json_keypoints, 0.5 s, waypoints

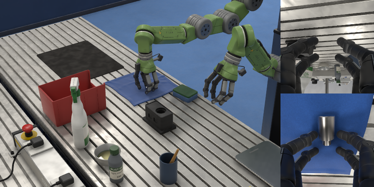R 702 -164 22, 0 0 -100, -7 100 0, 34, tips 18 -24 147, 18 25 147, -18 25 147, -18 -26 147. L 652 219 142, 43 -6 -90, 14 99 0, 33, tips 18 25 147, 18 -24 146, -18 -24 146, -18 24 146. Camera 1649 1285 1055, -45 -72 -52, -83 55 -3
{"right": {"points": [702.4, -164.2, 142.2, 704.1, -191.2, 22.2, 700.5, -137.5, 22.2], "thumb": [18.5, -24.4, 146.9], "index": [18.4, 25.5, 146.5], "middle": [-18.4, 25.1, 146.9], "ring": [-18.4, -25.6, 146.8]}, "left": {"points": [600.4, 226.2, 250.3, 655.9, 245.5, 142.4, 648.6, 193.0, 142.3], "thumb": [18.4, 24.8, 146.5], "index": [18.4, -24.2, 146.1], "middle": [-18.4, -24.2, 146.1], "ring": [-18.4, 24.2, 146.1]}}

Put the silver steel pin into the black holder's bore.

{"right": {"points": [702.7, -164.2, 142.2, 704.1, -187.6, 22.2, 701.0, -141.3, 22.1], "thumb": [18.5, -21.4, 146.0], "index": [18.4, 21.4, 146.6], "middle": [-18.4, 13.8, 146.9], "ring": [-18.4, -16.1, 146.8]}, "left": {"points": [600.8, 226.2, 250.1, 656.3, 245.7, 142.2, 649.0, 192.9, 142.1], "thumb": [18.4, 24.5, 145.9], "index": [18.4, -24.6, 146.2], "middle": [-18.4, -24.6, 146.2], "ring": [-18.4, 24.6, 146.2]}}
